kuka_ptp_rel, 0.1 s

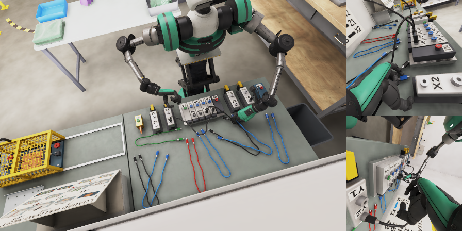R joints -52 53 39 132 -58 43 37, 371 -263 141, 86 23 -46, -26 97 0, 11, tips 18 29 106, 17 65 107, 7 43 74, -10 40 66, -21 39 59. L joints 72 40 -86 78 112 -61 -38, 473 100 16, -36 -4 -93, -33 94 9, 44, tips 15 -6 120, 15 -87 121, 6 -44 74, -10 -40 66, -21 -39 60. Torso joints 282. Base. Camera 863 -331 992, -46 4 -89, 25 96 -9

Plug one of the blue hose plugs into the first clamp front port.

R: GRIP(10.9)
L: PTP_REL {A1 -0.04, A2 0.39, A3 0.15, A4 0.12, A5 0.08, A6 -0.22, A7 -0.22}
L: GRIP(43.9)
